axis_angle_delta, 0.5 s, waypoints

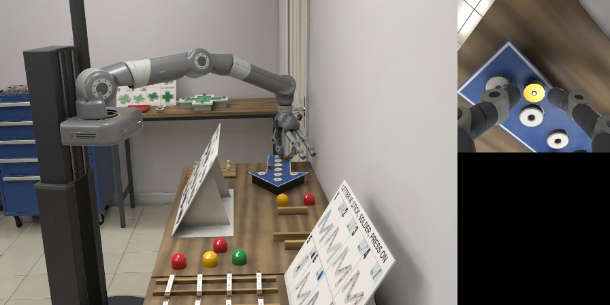R 670 456 74, 2 -2 -100, 78 -63 2, 30, tips 0 -27 175, 30 125 157, 0 26 178, -30 125 157. Base. Camera 873 -1678 700, -20 94 -28, 98 20 -3

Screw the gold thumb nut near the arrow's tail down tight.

position: 0.0 -0.1 -0.7; rotation: -0.22 -0.18 0.96 0.9; gripper: 2.3; thumb: 0.0 0.3 0.1; index: 0.0 0.0 0.0; middle: 0.0 -0.4 0.1; ring: 0.0 -0.1 0.1
base: 0.0 0.0 0.0
